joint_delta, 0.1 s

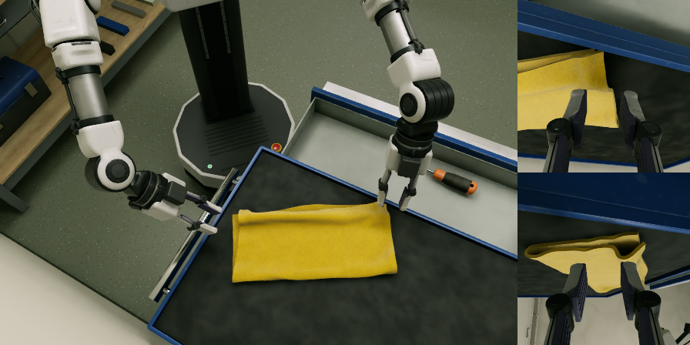R joints 117 5 63 53 -49 -103, 758 -161 1026, 30 61 -73, -90 44 0, 30. L joints 107 0 35 15 -51 -37, 828 199 1024, 36 -20 -91, 50 87 0, 30. Torso joints 700. Camera 1087 -117 1766, -47 9 -88, 28 96 -5

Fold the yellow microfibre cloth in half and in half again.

R500482483447499549500 L500501500500500499500
